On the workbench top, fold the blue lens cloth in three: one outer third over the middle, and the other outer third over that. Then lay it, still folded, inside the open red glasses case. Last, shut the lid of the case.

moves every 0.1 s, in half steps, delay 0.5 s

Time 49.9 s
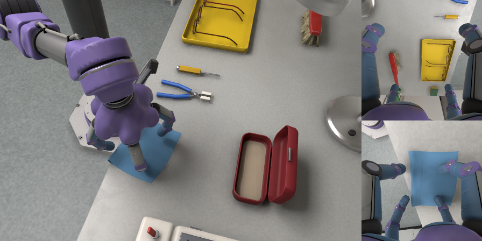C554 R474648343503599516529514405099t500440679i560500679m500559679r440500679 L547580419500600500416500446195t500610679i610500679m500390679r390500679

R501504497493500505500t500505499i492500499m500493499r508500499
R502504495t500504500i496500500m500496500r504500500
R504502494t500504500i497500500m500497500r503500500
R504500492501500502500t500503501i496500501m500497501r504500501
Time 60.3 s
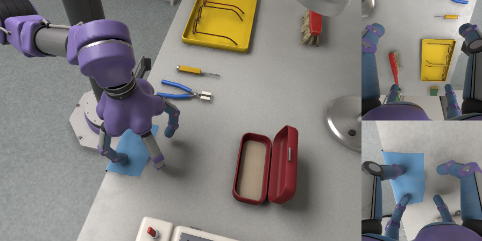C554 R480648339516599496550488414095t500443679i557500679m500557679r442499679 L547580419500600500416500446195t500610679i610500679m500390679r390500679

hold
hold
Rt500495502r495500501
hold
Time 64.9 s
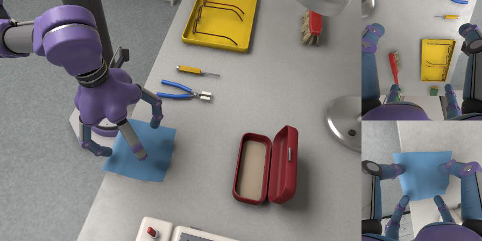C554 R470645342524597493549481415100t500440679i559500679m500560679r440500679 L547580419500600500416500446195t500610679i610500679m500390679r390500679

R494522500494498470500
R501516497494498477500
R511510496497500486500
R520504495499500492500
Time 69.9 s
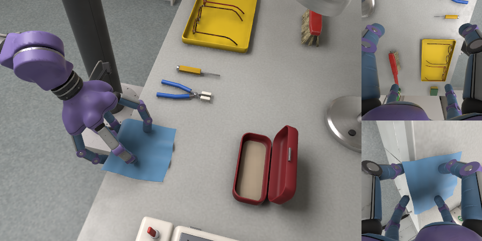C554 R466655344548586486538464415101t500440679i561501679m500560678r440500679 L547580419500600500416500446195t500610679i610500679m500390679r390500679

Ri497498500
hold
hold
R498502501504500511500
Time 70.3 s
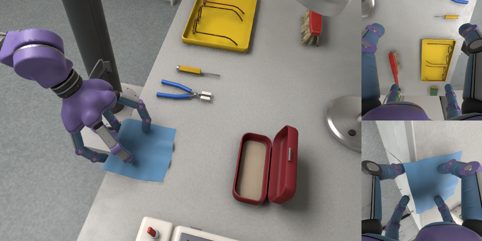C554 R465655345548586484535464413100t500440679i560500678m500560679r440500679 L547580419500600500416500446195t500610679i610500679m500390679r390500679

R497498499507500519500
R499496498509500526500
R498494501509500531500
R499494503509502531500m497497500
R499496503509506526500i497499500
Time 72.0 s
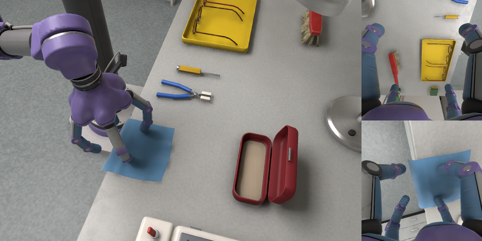C554 R464652346518598493538486409100t500440679i558499679m499559679r440500679 L547580419500600500416500446195t500610679i610500679m500390679r390500679

R496496495496492489500m500500501
R495496491493486481500m501501500
R494504489491480476500m501502499
R492510488490480472500
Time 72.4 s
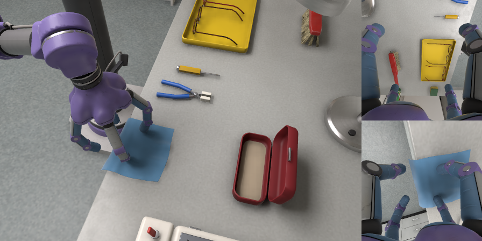C554 R463652347518598492534486407099t500440679i558499679m499558679r440500679 L547580419500600500416500446195t500610679i610500679m500390679r390500679

R490512491491482469500m501501500
R492512494492488467500
R493512498492496465500
R492512501492498465500
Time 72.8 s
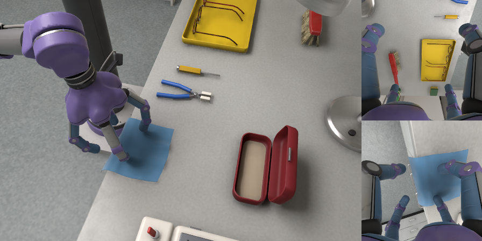C554 R463651346525596491538481409098t500440679i560500679m499558679r440500679 L547580419500600500416500446195t500610679i610500679m500390679r390500679

R494512502492498467500
R498510501494500470500
R504508499497500480500
R512506498498500488500
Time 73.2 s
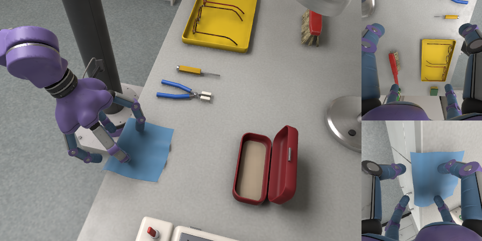C554 R462653344545588488543467416100t500440679i560500679m500560679r440500679 L547580419500600500416500446195t500610679i610500679m500390679r390500679

R518504496
R520500495
R520498495501500504500
R518496496503500509500
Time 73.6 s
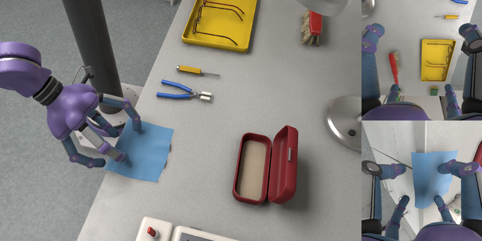C554 R462655343564575483534453419100t500440679i560500679m500559679r440500679 L547580419500600500416500446195t500610679i610500679m500390679r390500679

R516492496504500518500
R512488498506500528500
R512486498508500533500
R511486496508500535500
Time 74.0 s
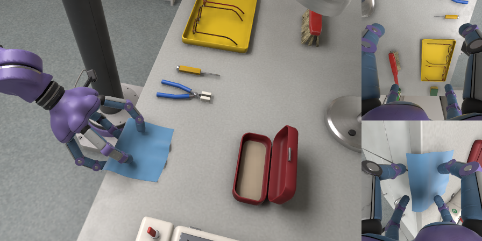C554 R464656343568572483532450419100t500440679i560500679m500559679r440500679 L547580419500600500416500446195t500610679i610500679m500390679r390500679

R514486497509502537500
R512484498507502538500
R510486499505500532500
R508490499504500524500
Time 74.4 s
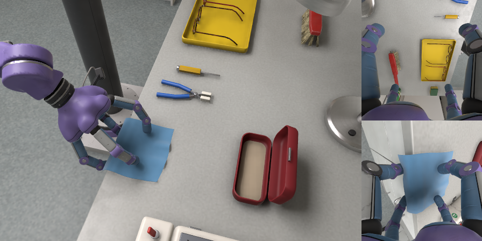C554 R468655342561578485536456418100t500440679i560500679m500559679r440500679 L547580419500600500416500446195t500610679i610500679m500390679r390500679

R504494501503500514500
R502498499
hold
hold
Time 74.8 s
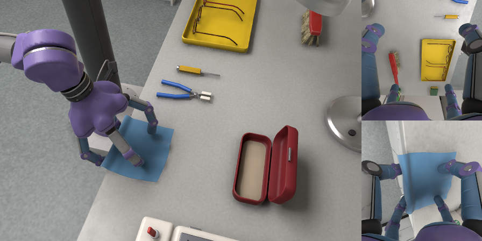C554 R469652341537593491546474415100t500440679i560500679m500559679r440500679 L547580419500600500416500446195t500610679i610500679m500390679r390500679

hold
R502504499501502508500
R502506499503502514500
R503506501503500514500
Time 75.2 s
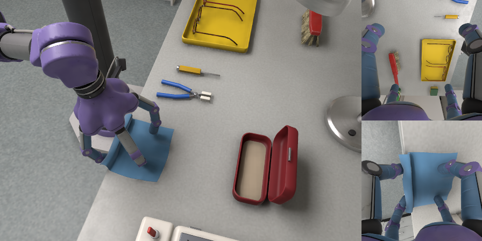C554 R470651341527596494549481415100t500440679i560500679m500559679r440500679 L547580419500600500416500446195t500610679i610500679m500390679r390500679

R498504501502500512500
R492504501
R486504503i499499500
R482506504
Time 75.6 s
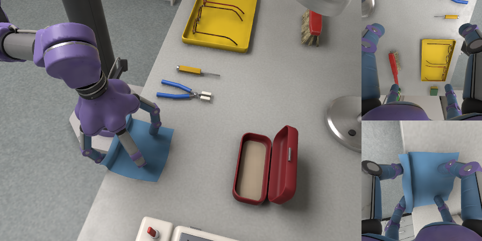C554 R470651341523597494549483415100t500440679i560500679m500559679r440500679 L547580419500600500416500446195t500610679i610500679m500390679r390500679

R484506504i498498500
Rm499500500
Ri497497500
hold
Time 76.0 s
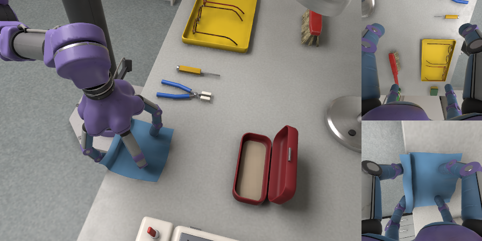C554 R469652342517598495550487414100t500440679i561501679m501560679r440500679 L547580419500600500416500446195t500610679i610500679m500390679r390500679

Rm498499500
hold
R496502499499500498500i497497500
R496498499498500488500
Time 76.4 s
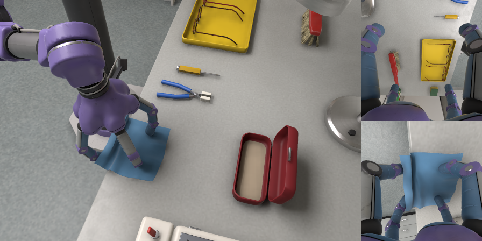C554 R467652342517598495550487414100t500440679i561501679m501560679r440500679 L547580419500600500416500446195t500610679i610500679m500390679r390500679

R497494499494500479500
R500488500492500473500i500501500m501500500
R500486500493498469500i501502500
R498484501492498467500
R498482501492500467500i501501500
R499480503493500469500
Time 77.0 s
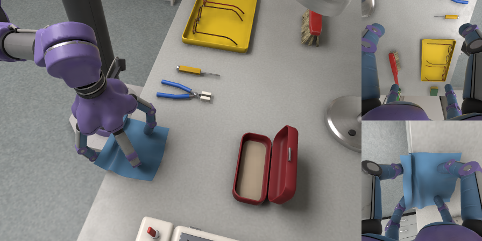C554 R467651342521598495549485414100t500440679i559498679m499560679r440500679 L547580419500600500416500446195t500610679i610500679m500390679r390500679

R503480501495498474500
R506480500497498480500
R508484497
R504492499500500494500
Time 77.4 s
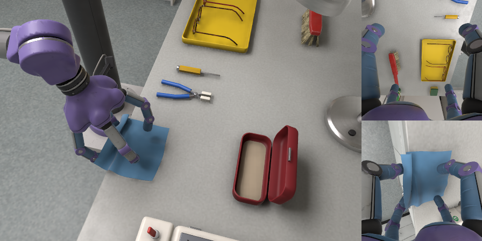C554 R467649342540591489545470416100t500440679i559500679m500559679r440500679 L547580419500600500416500446195t500610679i610500679m500390679r390500679

hold
R500500500
hold
hold
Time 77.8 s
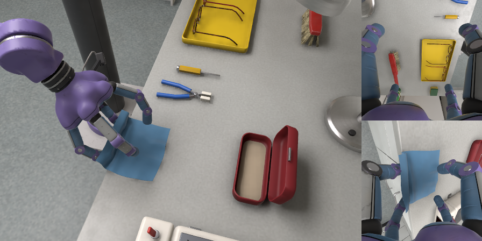C554 R469644342556582485539459417100t500440679i559500679m500559679r440500679 L547580419500600500416500446195t500610679i610500679m500390679r390500679

hold
hold
hold
hold
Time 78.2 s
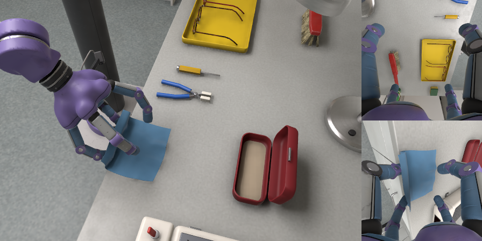C554 R469643342558580485537458418100t500440679i559500679m500559679r440500679 L547580419500600500416500446195t500610679i610500679m500390679r390500679

hold
hold
R498500501502500506500
R494500502501500510500
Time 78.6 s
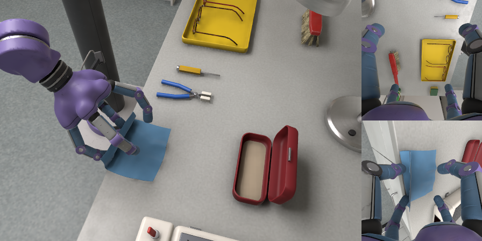C554 R469643342558580485537458418100t500440679i559500679m500559679r440500679 L547580419500600500416500446195t500610679i610500679m500390679r390500679

R494506500503500514500
R494514500504500518500
R502520499505500520500
R508520499504500518500
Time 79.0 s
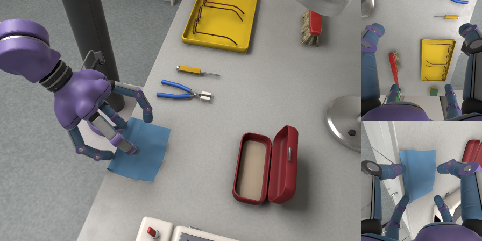C554 R469643342558580485537458418100t500440679i559500679m500559679r440500679 L547580419500600500416500446195t500610679i610500679m500390679r390500679

R508514499502500512500
R506504500
R504494499499500496500
R502490499498500488500
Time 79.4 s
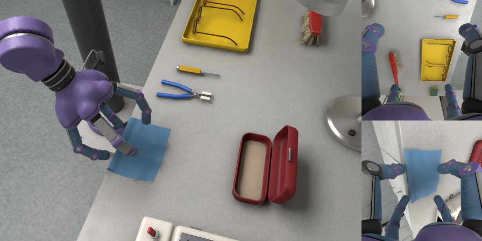C554 R467645342550585487541463417100t500440679i559500679m500559679r440500679 L547580419500600500416500446195t500610679i610500679m500390679r390500679

R500490500496500484500
R500488500496500482500
R500488500496500482500
R502490499496500482500r502502500
